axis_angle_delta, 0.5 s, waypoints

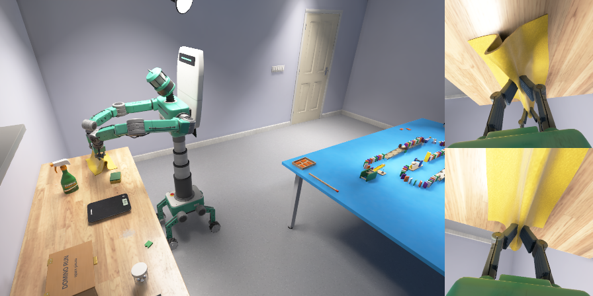R 632 -106 247, 3 -21 -98, 99 15 0, 6. L 606 61 247, 6 -37 -93, 99 15 1, 5. Base. Camera 549 1780 1103, -42 -78 -46, -88 47 0

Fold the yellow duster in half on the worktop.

right position: 4.6 4.0 6.6; rotation: 0.15 -0.47 0.87 15.4
left position: 0.9 2.7 6.5; rotation: 0.16 -0.48 0.86 15.2; gripper: 0.0
base: 0.0 0.0 0.0
